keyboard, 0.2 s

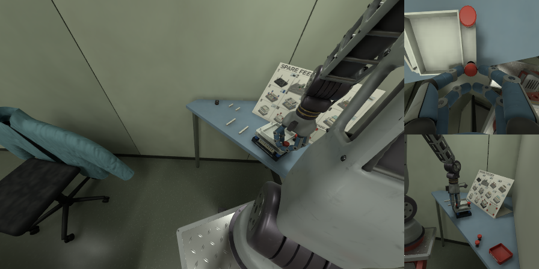R 324 412 336, 0 100 0, 51 0 -86, 25, tips 18 -21 147, 18 20 147, -18 9 143, -18 -8 143. Base. Camera 527, 0 73 69, 100 0 0

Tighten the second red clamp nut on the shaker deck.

> d5 r1 s5 q24 z9 thumb 0 -3 0 index 0 2 0 middle 0 10 3 ring 0 -10 3
